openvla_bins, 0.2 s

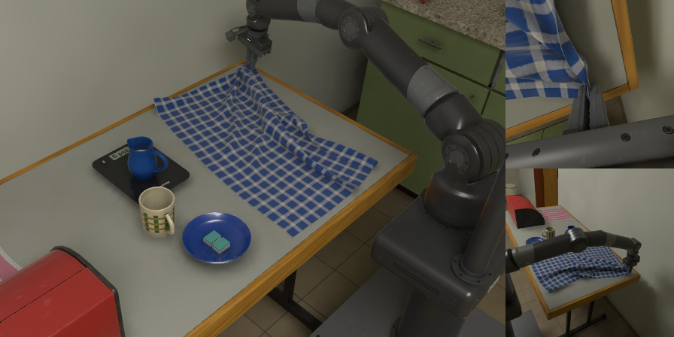R -7 -338 1978, -14 67 73, -65 -62 44, 4. Camera 1077, 5 -75 -66

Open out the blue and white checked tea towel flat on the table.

129 130 133 129 127 128 0
